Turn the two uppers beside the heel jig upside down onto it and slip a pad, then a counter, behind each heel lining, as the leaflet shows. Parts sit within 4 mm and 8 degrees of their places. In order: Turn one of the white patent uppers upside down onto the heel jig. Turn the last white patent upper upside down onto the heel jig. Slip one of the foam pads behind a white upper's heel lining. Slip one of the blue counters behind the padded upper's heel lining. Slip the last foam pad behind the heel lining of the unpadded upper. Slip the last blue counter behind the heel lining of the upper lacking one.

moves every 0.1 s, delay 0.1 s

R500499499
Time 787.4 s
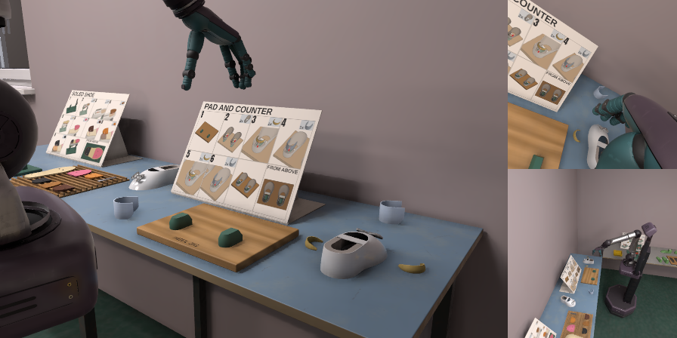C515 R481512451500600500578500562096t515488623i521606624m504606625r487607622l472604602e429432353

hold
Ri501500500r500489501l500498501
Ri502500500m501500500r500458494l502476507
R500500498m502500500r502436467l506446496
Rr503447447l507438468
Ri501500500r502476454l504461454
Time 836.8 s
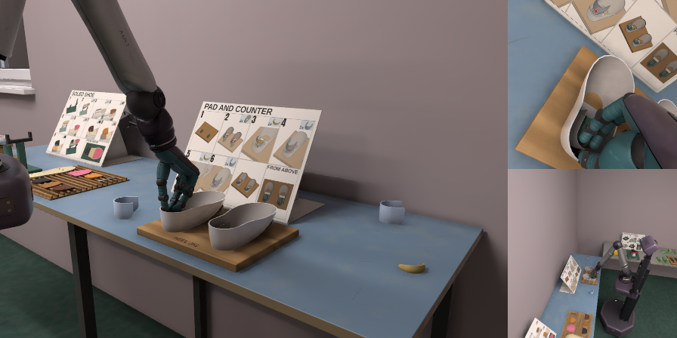C515 R453579470484596475565529570008t515535625i524557626m507558626r490542559l478541554e419443432

Rr500499505l501499504
Rr500499505l501499504
Rr500500502l500500502
Rr500500502l500500502
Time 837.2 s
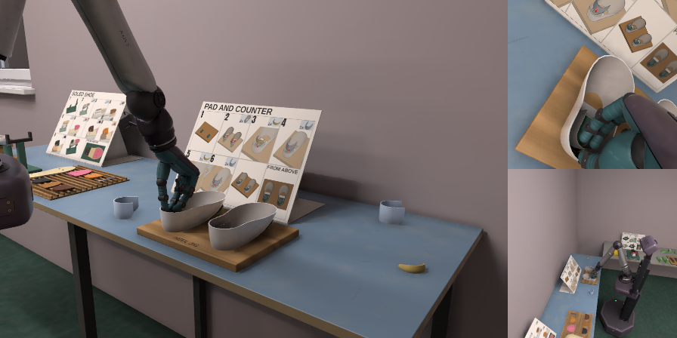C515 R453579470484596475565529570008t515535625i524558626m507558626r490541564l479539558e419443433

hold
hold
R499484499500499500500
R498467500500498499500e484487468
R494447505502494499500e472481453
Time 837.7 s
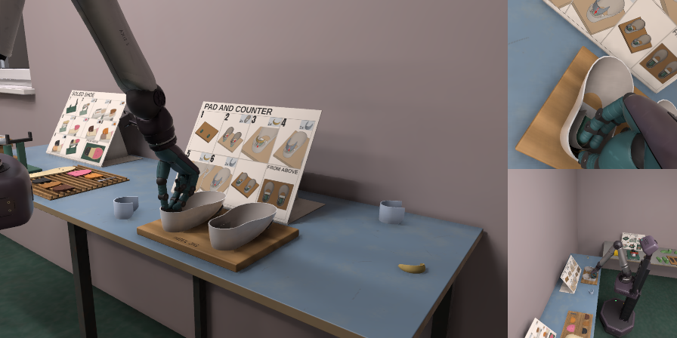C515 R453577470484596475565529570008t515535625i524558626m507558626r490541566l479539559e418443432

R487436512504489498500t500496500i500505500m500505500e462480449
R475436523506483497500t500488500i500512500m500512500
R462444533508477497500t500496500i500504500m500504500
R450462542510473497500t500488500i500512500m500512500
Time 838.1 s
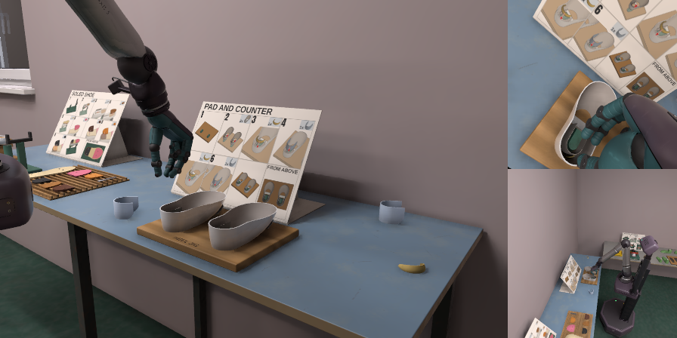C515 R449558475490597478557524579022t515528625i524565626m507566626r490541566l479539559e407436417

R443481549511470497500t500497500i500503500m500503500
R442504552512469498500t500485499i500515499m499515499
R444522552512470499500t500480499i500520499m499519499
R451541546512472501500m500518500
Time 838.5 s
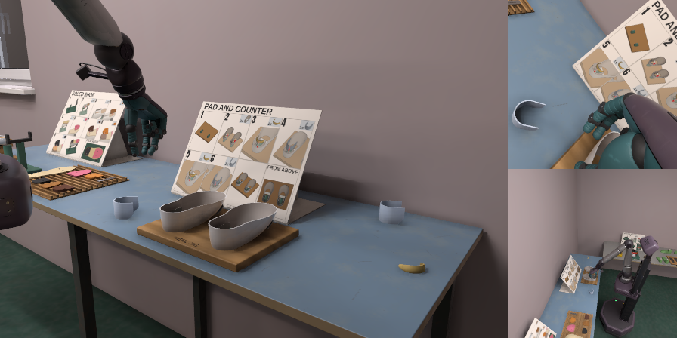C515 R433553491499599487529513595042t515519625i524575626m506576625r490541566l479539559e401435413

R459553538511476501500
R470556525508481502500t500496500
R481552514506486501500m500501500
R490536505
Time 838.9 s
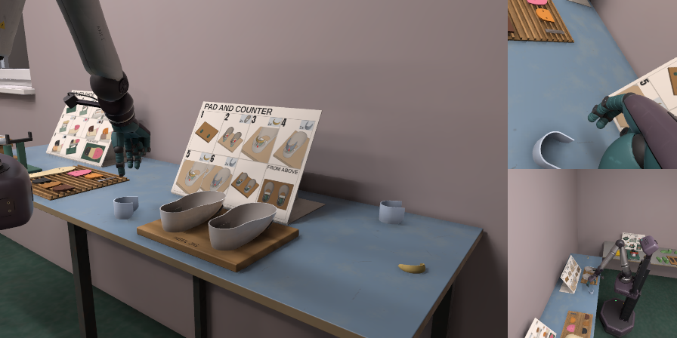C515 R421568503500600497504503600072t515503624i524590625m507590626r490541566l479539559e419442424

R495520501
hold
hold
hold
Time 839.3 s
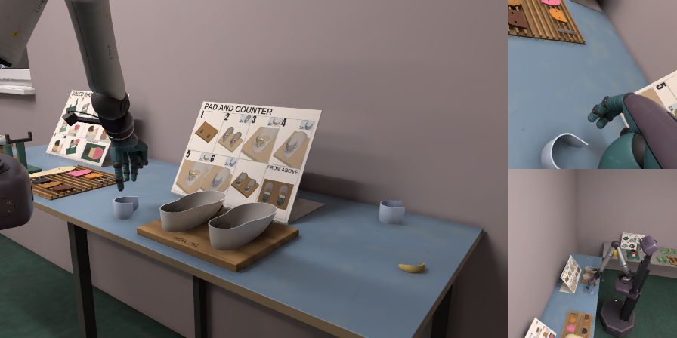C515 R419575504500600500499500600072t515503624i524590625m507590626r490541566l479539559e427448431

hold
R501515499
R501529499t500505500i500495501m500495500
R500536499i499496501m500498500
R499532499t500504500i500496500m500496500
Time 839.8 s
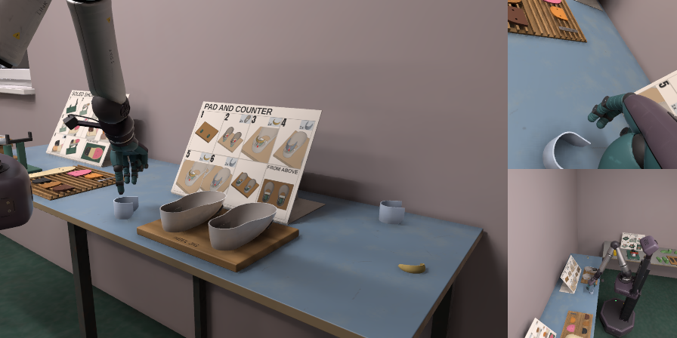C515 R419578504500600500499500600071t515504624i524590625m506590626r490541566l479539559e429450434

R499521498t500503500i500497500
Rt500499500i500501500m500499500
Rt500499500i500501500
Rt500505500i500495500m500495500
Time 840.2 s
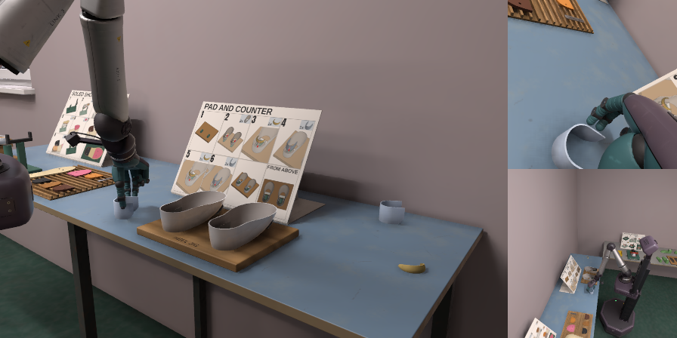C515 R419587504500600500499500600062t515508624i524585625m506586626r490541566l479539559e433455441

Rt500505500i500496500
R500499500i500495500m500495500
Rt500504500i500495500m500495500
Rt500504500i500495500m500495500
